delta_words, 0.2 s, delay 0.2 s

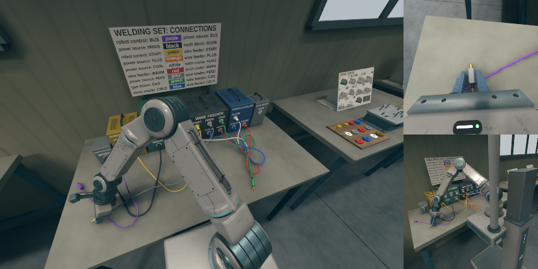R -429 664 218, -43 86 -27, -53 -1 85, 24. Base. Camera 680, 0 67 74, 100 0 0

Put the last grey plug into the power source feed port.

R up 1 close 24 B500500500
